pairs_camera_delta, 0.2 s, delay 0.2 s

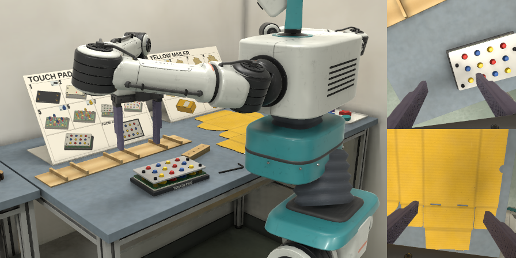R 261 -88 1606, 0 95 30, 61 24 -76, 126. L -147 35 1194, -1 95 31, 87 -15 48, 93. Base. Camera 1354, 0 -95 -30

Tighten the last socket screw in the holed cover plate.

R: position x=+0 y=+0 z=+0 | L: position x=-8 y=-30 z=-30 rotation rx=-0.4 ry=+0.1 rz=-0.3 grip=+29 | base forward=+0 left=+0 turn_left=+0.0
